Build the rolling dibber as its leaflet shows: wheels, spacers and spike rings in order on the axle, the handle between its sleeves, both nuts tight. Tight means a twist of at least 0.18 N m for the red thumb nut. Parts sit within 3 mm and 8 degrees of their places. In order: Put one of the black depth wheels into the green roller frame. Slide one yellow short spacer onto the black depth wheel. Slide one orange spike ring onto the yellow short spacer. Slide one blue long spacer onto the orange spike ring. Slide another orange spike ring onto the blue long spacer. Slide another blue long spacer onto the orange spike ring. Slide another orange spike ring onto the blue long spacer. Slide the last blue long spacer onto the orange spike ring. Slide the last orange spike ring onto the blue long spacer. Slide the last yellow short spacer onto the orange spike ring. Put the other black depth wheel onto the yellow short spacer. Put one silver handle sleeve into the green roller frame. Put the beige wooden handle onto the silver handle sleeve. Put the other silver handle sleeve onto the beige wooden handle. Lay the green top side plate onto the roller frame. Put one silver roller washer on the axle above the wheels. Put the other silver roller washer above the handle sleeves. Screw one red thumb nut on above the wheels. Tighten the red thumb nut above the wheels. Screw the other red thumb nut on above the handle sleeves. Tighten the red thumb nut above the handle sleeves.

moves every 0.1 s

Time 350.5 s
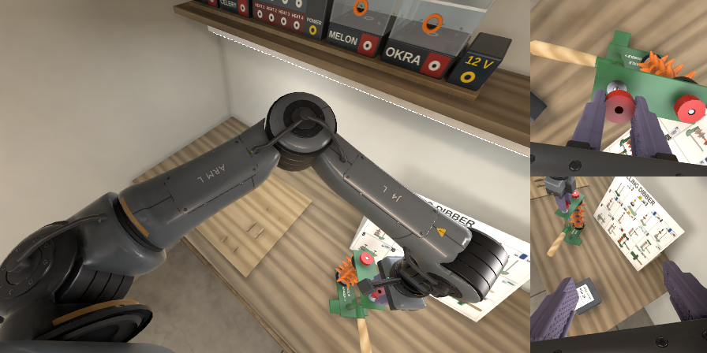C552 R639577206488568572584469544094e577543120 L573653280500600500500500600030e515559317

L496501496
L498501498
L500502500
L500502500500496500500
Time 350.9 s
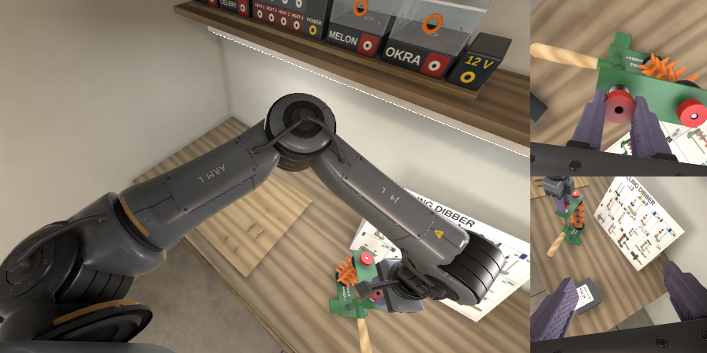C552 R639577206488568572584469544094e577543120 L572654279500600500500500600030e515560317

L500502500500492500500
L500502500500488500500
L500502500500486500500
L500502500500485499500
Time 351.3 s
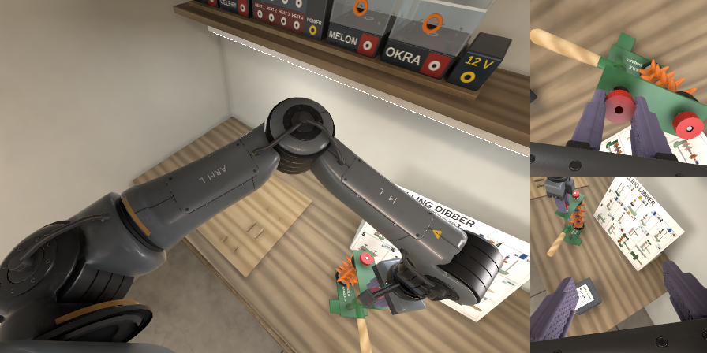C552 R639577206488568572584469544094e577543120 L572655279500600500481500598030e515562318

L500502500500485500500e499502502
L500503500500489500500
L501503500500495500500
L500504501500505500500
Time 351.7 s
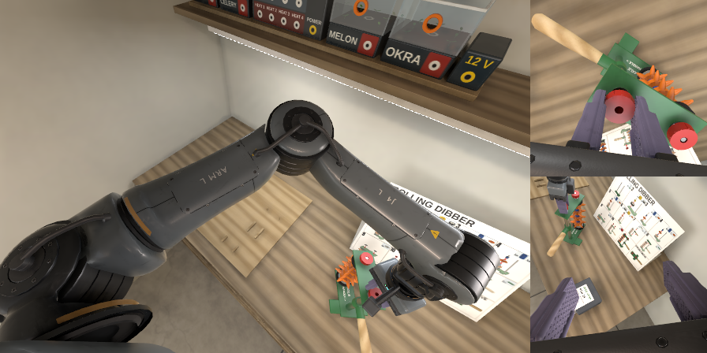C552 R639577206488568572584469544094e577543120 L572656279500600500468500595030e515563318

L500504500500514500500
L500503500500517500500
L500502500500517500500
L500501500500510500500
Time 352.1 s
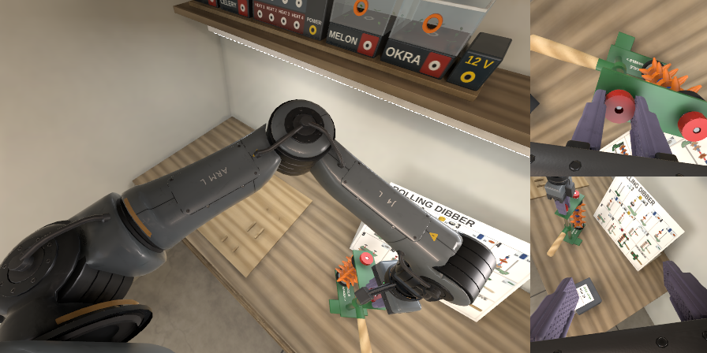C552 R639577206488568572584469544094e577543120 L572657279500600500490500600030e515562318

L500501500500503500500
hold
hold
L500501499500523500500e501491496
L500501499500545500500
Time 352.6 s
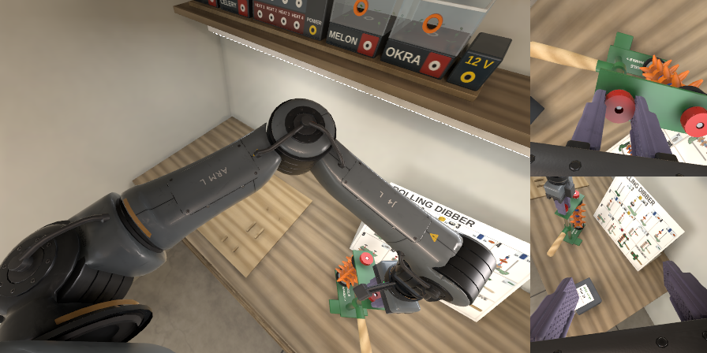C552 R639577206488568572584469544094e577543120 L572657279500600500507500600030e515561317

L500501499500552500500
L500501499500553500500e501486493
L499501499500554500500
L499501499500554500500
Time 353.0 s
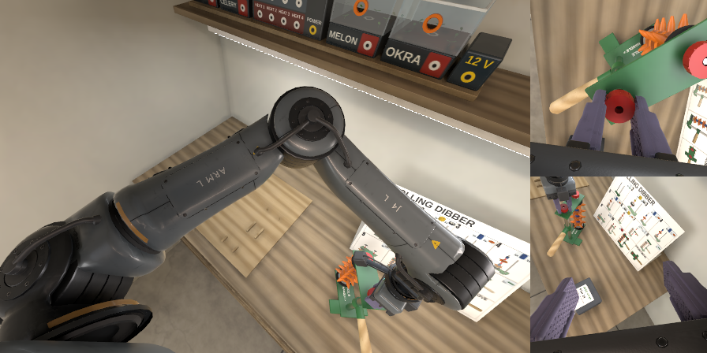C552 R639577206488568572584469544094e577543120 L571657279500600500577500563030e516554314

L499501500500553500500e501485491
L499501500500553500500
L499501500500553500500e500484490
L499501500500553500500e500489493
